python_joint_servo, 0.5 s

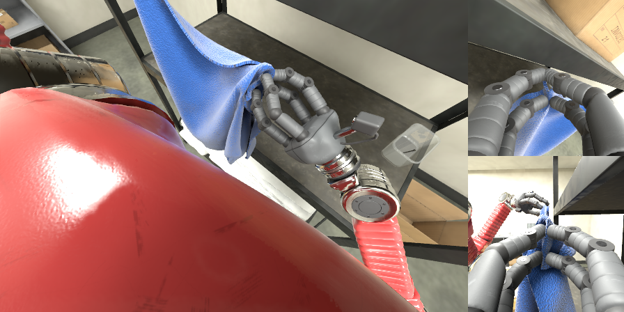R joints 22 21 -54 137 77 -22 56, 251 143 1228, 0 95 32, 100 0 1, 0, tips 18 -6 148, 18 9 145, -18 6 143, -18 -9 147. L joints -34 44 94 123 -48 83 -81, 240 476 1321, 80 -57 -19, -37 -71 60, 0, tips 18 3 146, 18 -6 147, -18 -4 147, -18 12 145. Torso joints 521. Head 43 66. Camera 62 41 1422, 30 28 -91, 68 -73 0
right.servo_j([0.382, 0.358, -0.945, 2.385, 1.342, -0.385, 0.983])
right.gripper.move(0.000)
right.move_thumb(0.018, -0.006, 0.148)
right.move_index(0.018, 0.009, 0.145)
right.move_middle(-0.018, 0.006, 0.143)
right.move_ring(-0.018, -0.009, 0.147)
left.servo_j([-0.594, 0.768, 1.645, 2.153, -0.844, 1.444, -1.413])
left.gripper.move(0.000)
left.move_thumb(0.018, 0.003, 0.146)
left.move_index(0.018, -0.006, 0.147)
left.move_middle(-0.018, -0.004, 0.147)
left.move_ring(-0.018, 0.012, 0.145)
torso.move(0.521)
head.move(0.750, 1.150)

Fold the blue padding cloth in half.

right.servo_j([0.382, 0.361, -0.948, 2.383, 1.353, -0.379, 0.972])
right.move_thumb(0.018, 0.028, 0.124)
right.move_index(0.018, -0.033, 0.116)
right.move_middle(-0.018, -0.029, 0.119)
right.move_ring(-0.018, 0.034, 0.114)
left.servo_j([-0.556, 0.871, 1.779, 2.219, -0.742, 1.267, -1.165])
left.move_thumb(0.018, -0.027, 0.125)
left.move_index(0.018, 0.038, 0.112)
left.move_middle(-0.018, 0.038, 0.112)
left.move_ring(-0.018, -0.029, 0.117)
torso.move(0.522)
